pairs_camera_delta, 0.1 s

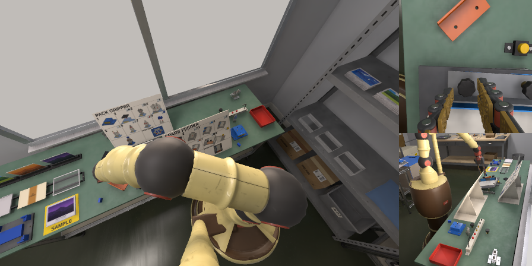R -385 228 798, -10 31 95, -47 -85 23, 35. Base. Camera 947, 0 -48 -88

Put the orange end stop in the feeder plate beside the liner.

position x=-8 y=-1 z=-10 rotation rx=+0.0 ry=-3.6 rz=-8.9 | base forward=+0 left=+0 turn_left=+0.0
